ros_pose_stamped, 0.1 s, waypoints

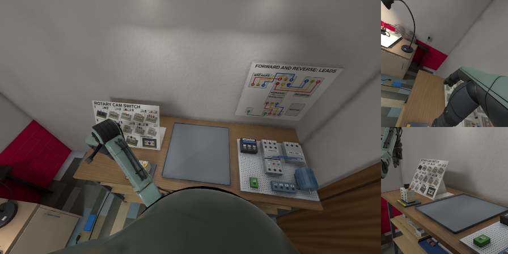R 369 482 249, 0 0 -100, 31 95 0, 115, tips 19 -13 147, 30 120 151, 8 126 150, -13 49 79. Base. Camera 103 16 907, 60 13 -79, 21 -98 0
pose: {position: {x: 0.3685, y: 0.4820, z: 0.2493}, orientation: {x: -0.155, y: -0.988, z: -0.002, w: 0.000}}
gripper: {position: 0.1152}
thumb: {thumb_x: 0.0192, thumb_y: -0.0133, thumb_z: 0.1474}
index: {index_x: 0.0300, index_y: 0.1205, index_z: 0.1507}
middle: {middle_x: 0.0079, middle_y: 0.1257, middle_z: 0.1495}
ring: {ring_x: -0.0134, ring_y: 0.0486, ring_z: 0.0794}
base: {forward: 0.0000, left: 0.0000, turn_left: 0.000}

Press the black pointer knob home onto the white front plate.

finished: true
